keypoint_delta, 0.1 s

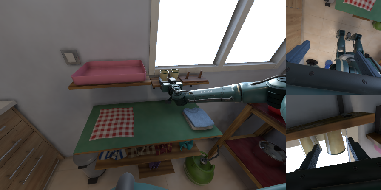R 149 280 576, -13 1 99, -99 0 -13, 69. L -332 14 128, 0 100 0, 99 0 14, 110. Base. Head -8 35. Camera 547, 0 57 82, 100 0 0

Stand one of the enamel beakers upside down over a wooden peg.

R499499502 L500500500 B500500500 E501499
